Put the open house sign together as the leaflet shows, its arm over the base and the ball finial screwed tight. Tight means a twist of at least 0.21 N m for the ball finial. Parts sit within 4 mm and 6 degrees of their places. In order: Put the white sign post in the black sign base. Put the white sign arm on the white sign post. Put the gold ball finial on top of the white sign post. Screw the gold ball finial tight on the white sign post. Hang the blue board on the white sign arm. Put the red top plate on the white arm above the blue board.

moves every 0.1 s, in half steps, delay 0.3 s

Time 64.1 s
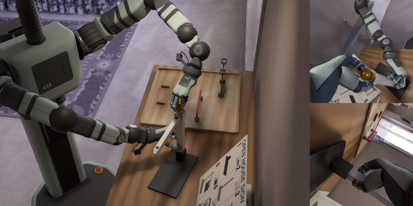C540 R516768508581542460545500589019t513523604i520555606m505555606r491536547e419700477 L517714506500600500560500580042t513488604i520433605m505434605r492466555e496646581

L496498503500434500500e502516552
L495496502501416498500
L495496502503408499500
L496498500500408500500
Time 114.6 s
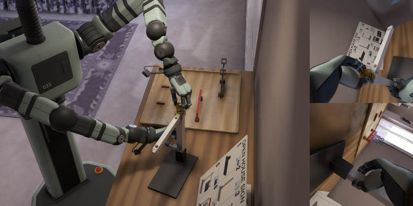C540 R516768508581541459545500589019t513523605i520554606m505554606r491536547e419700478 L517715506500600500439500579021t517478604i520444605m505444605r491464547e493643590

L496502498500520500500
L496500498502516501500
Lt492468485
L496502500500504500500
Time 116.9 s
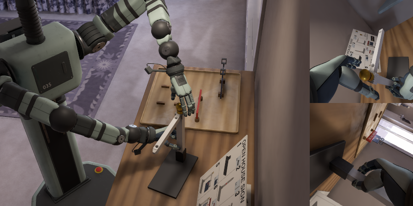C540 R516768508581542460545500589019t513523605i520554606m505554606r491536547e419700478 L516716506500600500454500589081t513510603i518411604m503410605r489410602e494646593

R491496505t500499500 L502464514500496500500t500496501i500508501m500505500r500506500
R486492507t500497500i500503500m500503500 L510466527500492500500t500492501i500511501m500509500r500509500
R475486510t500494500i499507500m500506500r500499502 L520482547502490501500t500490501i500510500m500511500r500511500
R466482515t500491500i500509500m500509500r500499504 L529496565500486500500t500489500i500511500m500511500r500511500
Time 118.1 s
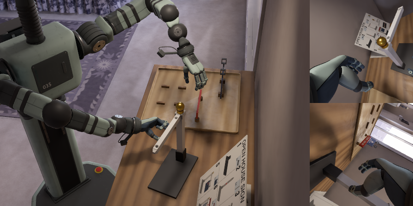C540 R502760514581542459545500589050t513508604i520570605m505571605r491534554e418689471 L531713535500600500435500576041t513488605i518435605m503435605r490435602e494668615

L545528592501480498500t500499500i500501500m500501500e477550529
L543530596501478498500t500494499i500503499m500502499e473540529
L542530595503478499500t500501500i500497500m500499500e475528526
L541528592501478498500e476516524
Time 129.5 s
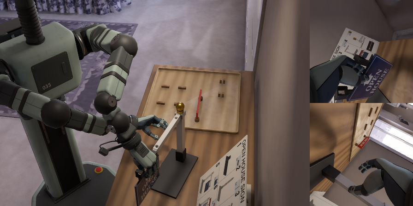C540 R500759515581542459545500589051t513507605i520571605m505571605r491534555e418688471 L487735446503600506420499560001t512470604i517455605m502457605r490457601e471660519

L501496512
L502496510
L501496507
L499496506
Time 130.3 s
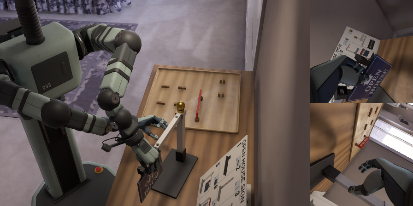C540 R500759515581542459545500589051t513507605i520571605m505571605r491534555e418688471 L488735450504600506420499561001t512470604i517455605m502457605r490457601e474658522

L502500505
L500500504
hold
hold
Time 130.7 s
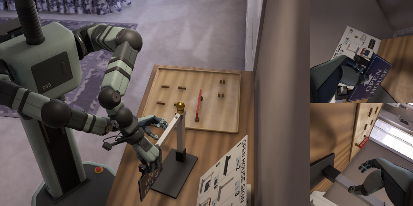C540 R500759515581542459545500589051t513507605i520571605m505571605r491534555e418688471 L489735451503600506420499561001t512470604i517455605m502457605r490457601e475657523

hold
L499496506
L502496514499498502500
L509496524497498501500
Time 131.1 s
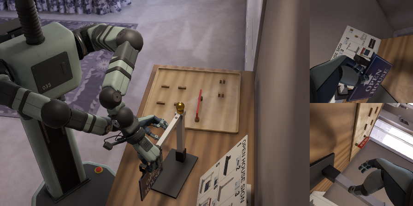C540 R500759515581542459545500589051t513507605i520571605m505571605r491534555e418688471 L489735451504600506420499560001t512470604i517455605m502457605r490457601e475657523

L516496532
L518496537498498499500
L518496537
L518498537
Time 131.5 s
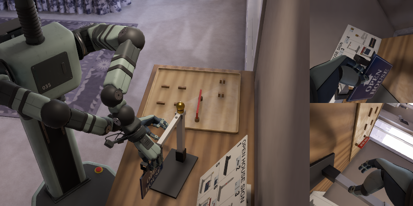C540 R500759515581542459545500589051t513507605i520571605m505571605r491534555e418688471 L491735454503600505420499560001t512470604i517455605m502457605r490457601e478657525

L515500534e527504528
L510498527
L505498518
hold
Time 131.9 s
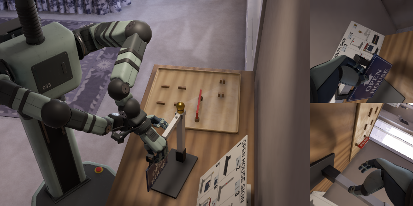C540 R500759515581542459545500589051t513507605i520571605m505571605r491534555e418688471 L495734462503600504419500559001t512470604i517455605m502457605r490457601e483654532

L498498504
hold
hold
hold
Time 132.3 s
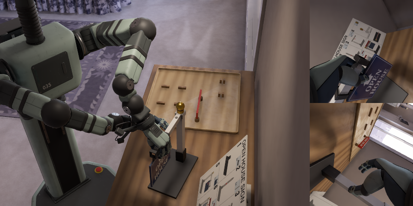C540 R500759515581542459545500589051t513507605i520571605m505571605r491534555e418688471 L497735466503600504419500559001t512470604i517455605m502457605r490457601e486655536

hold
L498498504
L498498508
L499496511
L501496512m502508495
L501498512
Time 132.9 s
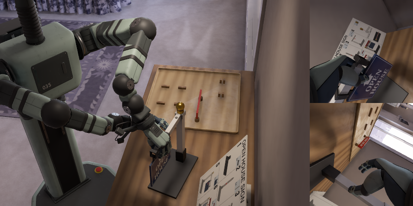C540 R500759515581542459545500589051t513507605i520571605m505571605r491534555e418688471 L497735466503600504419500559001t512470604i517455605m502457605r490457601e486655536

L502498510
L503498508
L501498507
L499498506503500499500
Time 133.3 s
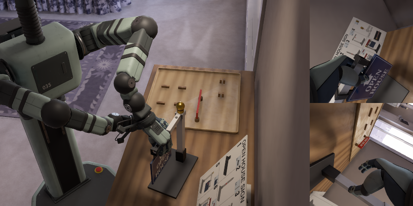C540 R500759515581542459545500589051t513507605i520571605m505571605r491534555e418688471 L498735469503600504419500559001t512470604i517455605m502458605r490457601e488654538

L500498504504500497500
L500498504
L499498506
L500498509
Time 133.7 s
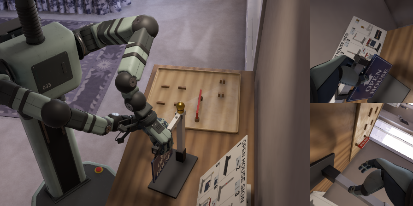C540 R500759515581542459545500589051t513507605i520571605m505571605r491534555e418688471 L499735470503600505419500559001t512470604i517455605m502458605r490457601e488654539

L501498512
L503496512
L502496510
L502498510
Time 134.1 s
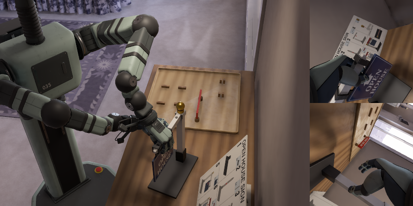C540 R500759515581542459545500589051t513507605i520571605m505571605r491534555e418688471 L500735471504600506419500559001t512470604i517455605m502458605r490457601e488654539

L502498510
L502496510
L502496510
L502498510
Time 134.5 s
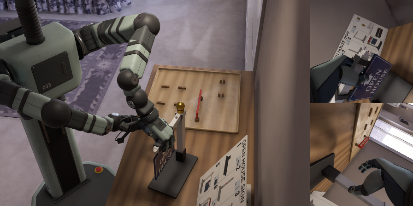C540 R500759515581542459545500589051t513507605i520571605m505571605r491534555e418688471 L501735473504600506419500559001t512470604i517455605m502458605r490457601e490653541

L502498510
L501498512
L501498512
L501498512
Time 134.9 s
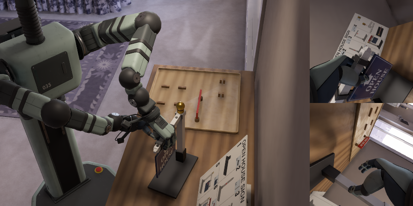C540 R500759515581542459545500589051t513507605i520571605m505571605r491534555e418688471 L502735476504600506419500559001t512470604i517455605m502458605r490457601e491653543

L501498512
L502498510
L503498508
L501498507
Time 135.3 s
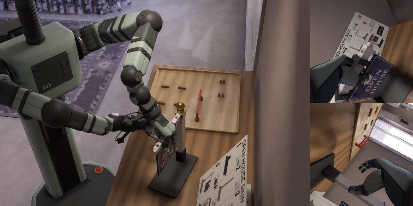C540 R500759515581542459545500589051t513507605i520571605m505571605r491534555e418688471 L503735478504600506419500559001t512470604i517455605m502458605r490457601e492653546

hold
hold
hold
Lt499493498i500503499m501504498
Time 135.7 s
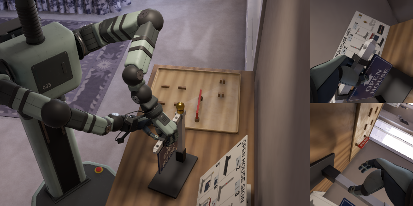C540 R500759515581542459545500589051t513507605i520571605m505571605r491534555e418688471 L504735479504600506419500559001t512470604i517455605m502458605r490457601e493653547

L496496500t500499500i500501500m500501500
Lt500501500i500499500m500499500r500499500
hold
L496492500t500501499i500499499m500499499r500498500
L496486500i500498500m500499500r500498500
L496474500t500505500i500495500m500495500r500494500
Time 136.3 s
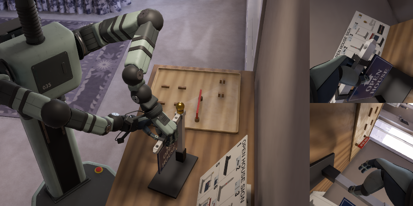C540 R500759515581542459545500589051t513507605i520571605m505571605r491534555e418688471 L504735479504600506419500559004t512471605i517454605m502457606r490457601e492653547

L496462500t500508500i500491500m500488500r500489501
L496454500t500510500i500489500m501487499r500489501
L494450499t500511500i500488500m501486500r500487501
L495450497t500510500i500489500m501488500r500487500
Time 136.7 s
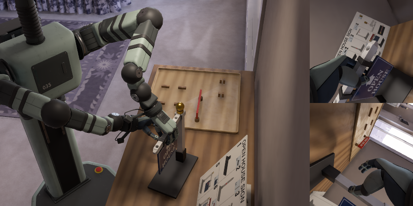C540 R500759515581542459545500589051t513507605i520571605m505571605r491534555e418688471 L504732479504600506419500559007t512473604i517452605m502455605r490454601e492651548

L495458496t500506500
L497470496t500502500e498496504
L498480499r500498500
hold
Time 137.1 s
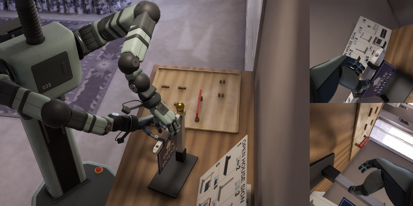C540 R500759515581541459545500589051t513507605i520571605m505571605r491534555e418688471 L503722479504600506419500559034t512485604i517439605m503439605r490439602e490646550

hold
L496498500
hold
hold
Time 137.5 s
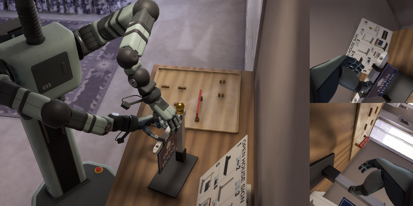C540 R500759515581542459545500589051t513507605i520571605m505571605r491534555e418688471 L503717479504600506419500559040t512487604i517435605m503434605r490434602e489645551

hold
Lt500501500i501498501
Lt500506501i501493502m500496501r500505499
Lt500514501i502486502m501488502r501521489
Lt501520500i502480499m501481501r501531473
Lt501518498i502486498m502480499r502527460
Li501490498r501512467
Lr501502480
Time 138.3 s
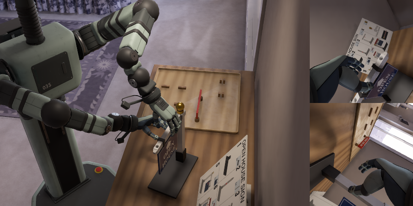C540 R500759515581542459545500589051t513507605i520571605m505571605r491534555e418688471 L503717479504600506419500559052t512493605i518427607m503430606r490441600e489645551

hold
Lr500500496
L500496504t500493501i500503500m500504500
L509494509t500489501i500506500m500508500
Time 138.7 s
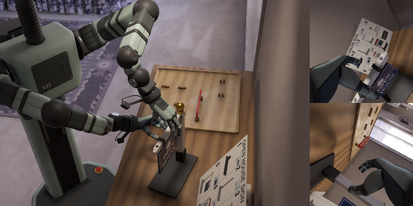C540 R500759515581542459545500589051t513507605i520571605m505571605r491534555e418688471 L503717479504600506419500559081t513510603i520411604m505411605r491466559e489645551

L523488517499498502500t500488501i500509500m500511500
L538482527497496501500t500489500i500509499m500511500
L555476539498494499500t500490500i500508499m500511500
L570472548500492500500t500489500i500509500m500511500
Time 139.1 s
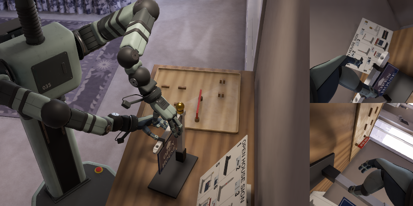C540 R500759515581542459545500589051t513507605i520571605m505571605r491534555e418688471 L504717479504600506419500559077t513505604i520416606m505414605r492466555e490645552

L578468555499490502500t500488500i500510500m500511500
L582472556498490499500t500495500i500511500m500511500
L576480560498490499500t500496500i500505500m500505500e518516551
L564492566500490500500t500497500i500505500m500505500
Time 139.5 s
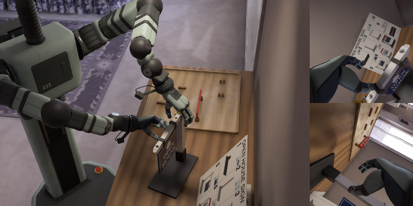C540 R500759515581542459545500589051t513507605i520571605m505571605r491534555e418688471 L514713486504600505417500556055t513493605i520426605m505426605r492466555e493644562

L547508573500490500500m500502500
L531522579498490499500i500502500m500502500
L517538585498490499500
L508552590498490499500t500497500i500501500m500501500
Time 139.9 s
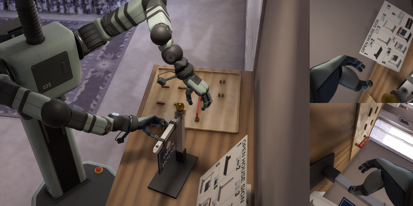C540 R500759515581542459545500589051t513507605i520571605m505571605r491534555e418688471 L531708498502600504413500550037t513485605i520436605m505437605r492466555e496647574

L503560592497490501500t500499500
L502560589499490502500
L502562589500490500500
L502560589500490500500m500499500
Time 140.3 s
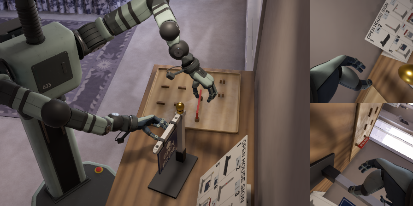C540 R500759515581542459545500589051t513507605i520571605m505571605r491534555e418688471 L538715516502600503410501544032t513483605i520438605m505439605r492466555e499654590

L501562591499490502500
L503562592497490501500
L503562592498490499500
L501560591500490500500
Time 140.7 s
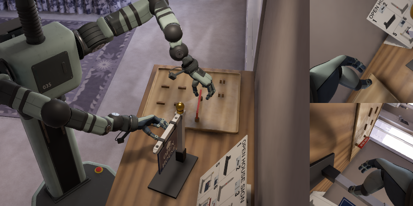C540 R500759515581542459545500589051t513507605i520571605m505571605r491534555e418688471 L540730538501600502407500536030t513482605i520439605m505439605r492466555e498667607

L499560590500490500500e443594559
L499560590500490500500e435588553
L499562586500490500500e434576542
L501562573498490499500e437564530
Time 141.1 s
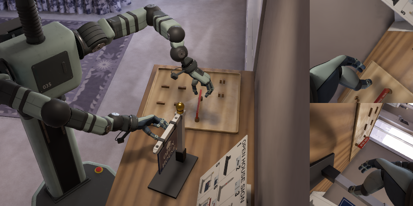C540 R500759516581542459545500589051t513507605i520571605m505571605r491534555e418688471 L541743555501600501404500530031t513482605i520439605m505438605r492466555e489688624

L501558558498492499500e451544519
L497550543500496500500e463530513
L496538527500498500500e476520509
L495522511e488512503
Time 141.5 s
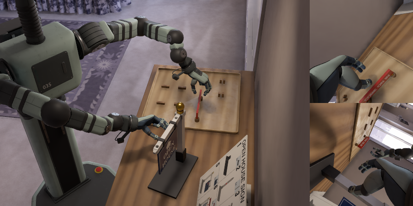C540 R500759515581541459545500589051t513507605i520571605m505571605r491534555e417688471 L542758576500600500402500522031t513482605i520439605m505438605r492466555e475705633

L495510502
hold
hold
L497498501
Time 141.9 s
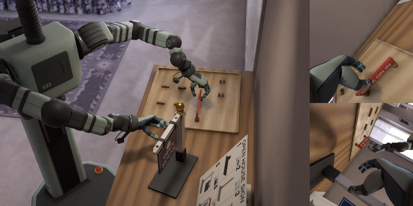C540 R500759515581542459545500589051t513507605i520571605m505571605r491534555e417688471 L542766582500600500402500519031t513482605i520439605m505438605r492466555e469710636

hold
L497502501
L497508501
L499518502
L501530503
L501534503501500498500t500496500i500503500m500503500
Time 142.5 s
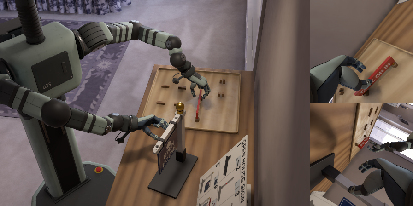C540 R500759515581542459545500589051t513507605i520571605m505571605r491534555e418688471 L541768582500600499402500519031t513482605i520439605m505438605r492466555e469710636

L496536503t500495500i500504500m500505500
L497528501t500495500i500504500
L497518501t500495500i500504500m500505500
L497508501t499496500i500504500m500505500
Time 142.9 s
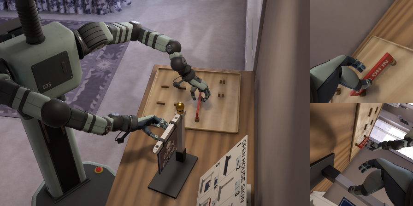C540 R500759515581542459545500589051t513507605i520571605m505571605r491534555e418688471 L542774583500600500402500519030t513482605i520440605m505439605r492466555e468711636

Lt499496500i500504500m500505500
Lt500495500i500504500m500505500
Lt500495500i500504500m500505500
Lt500495500i500505500m500505500
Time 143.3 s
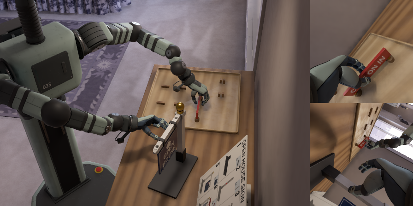C540 R500759515581542459545500589051t513507605i520571605m505571605r491534555e418688471 L542779583500600500402500519018t513475605i520445605m505445605r492466555e468712635

Lt500495500i500505500m500505500
Li500505500m500505500
Lt500500499i500505500m500500499
Lt500493497i500502499m500502498
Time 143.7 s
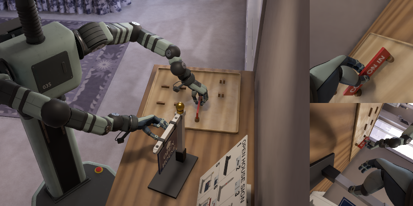C540 R500759515581542459545500589051t513507605i520571605m505571605r491534555e418688471 L542779583501600500402501519008t513470605i520450605m505451605r492466555e468712635

Lt501486495i499504498m500505497r500500498
Lt502480493i498506497m499508497
L496494498i498508497r500500497
L496488498m499509496e501504498
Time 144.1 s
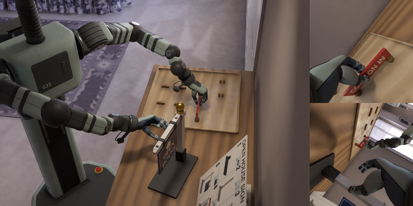C540 R500759515581542459545500589051t513507605i520571605m505571605r491534555e418688471 L542779583501600500402501519006t513471605i520453606m505452605r492466555e468712635

L496478498r500500498e501502498
L496464500r500500498
L499450497499498497500i498509496r500500498
L505438489500498496500
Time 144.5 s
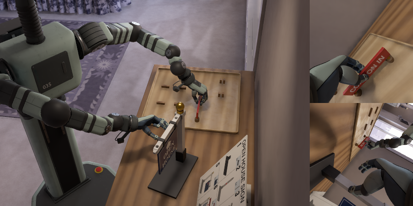C540 R500759515581542459545500589051t513507605i520571605m505571605r491534555e418688471 L542778583501600500402500519003t512468604i520452606m505452606r492466553e468713635

L519432478500496491500r500500498
L532434469496492485500e531486486
L546434460495490478500e534490480
L558436452495490473500i499508497r500499498
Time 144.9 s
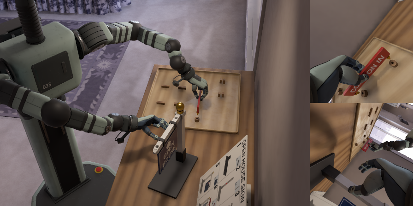C540 R500759515581541459545500589051t513507605i520571605m505571605r491534555e418688471 L542768582502600500402502519003t512468604i519452605m505453605r492466550e469710636

L565438447494488471500
L567440443493488468500
L561438440492488470500
L552436441492490474500r500499499
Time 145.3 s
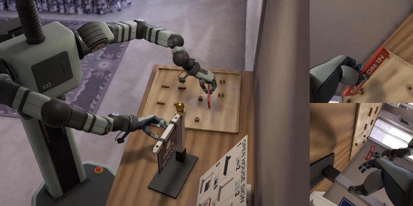C540 R500759515581542459545500589051t513507605i520571605m505571605r491534555e418688471 L553754573517598497402518512003t512468604i519452605m505453605r492466549e476706632

L536434437490494480500e559378441
L515434434486500487500e542396443
L492438428483506499500e527432453
L477430427479510508500e513450468
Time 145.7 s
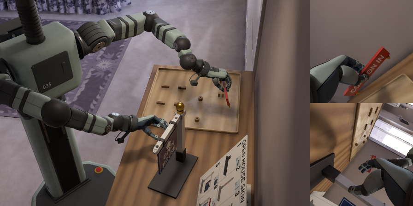C540 R500759515581542459545500589051t513507605i520571605m505571605r491534555e418688471 L568742560538592495408538502003t512468604i520452605m505453605r492465547e490690624

L464432426478514514500
L461430424477516516500
L459432423477518516500
L459434423478518514500
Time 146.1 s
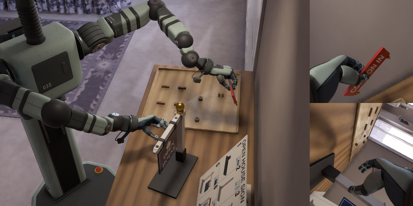C540 R500759515581542459545500589051t513507605i520571605m505571605r491534555e418688471 L568728545540590482409541500003t512468604i520452605m505453605r492464546e496674614

L458438420481518511500
L456448420487518509500
L455460412494522504500
L455466404502524496500
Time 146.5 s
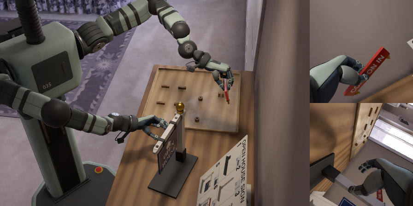C540 R500759515581542459545500589051t513507605i520571605m505571605r491534555e418688471 L560713527526589463405530505003t512468604i520452605m505453605r492464546e496665609

L454476401510526489500
L451482402516526485500
L445488410519524487500
L437492422521520492500
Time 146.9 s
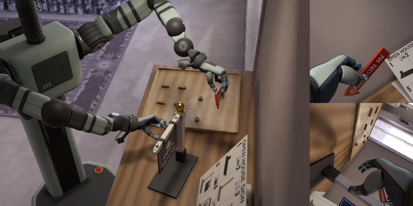C540 R500759515581542459545500589051t513507605i520571605m505571605r491534555e418688471 L550704508517588455406528519003t512468604i520452605m505453605r492464546e497655599

L426496441523514498500
L413498459526508506500
L403500476530502512500
L398500487531496514500
